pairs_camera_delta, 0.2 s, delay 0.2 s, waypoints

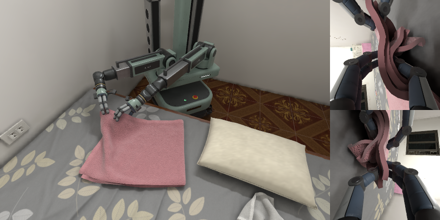R -327 12 904, 32 85 -41, 11 -46 -88, 2, tips 0 -13 147, 12 6 147, -12 7 148. L -251 52 892, -70 67 -23, 21 51 83, 18, tips 0 18 146, 12 -17 147, -12 -17 147. Camera 775, 1 -69 -73

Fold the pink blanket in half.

R: position x=+0 y=+2 z=+1 rotation rx=+1.0 ry=-0.3 rz=+0.3 grip=-2 thumb thumb_x=+0 thumb_y=+6 thumb_z=-4 index index_x=+0 index_y=+0 index_z=-2 middle middle_x=+0 middle_y=-1 middle_z=-3 | L: position x=+1 y=-2 z=+0 rotation rx=-0.8 ry=-0.6 rz=+0.6 grip=-18 thumb thumb_x=+0 thumb_y=-10 thumb_z=+0 index index_x=+0 index_y=+8 index_z=+0 middle middle_x=+0 middle_y=+7 middle_z=+0
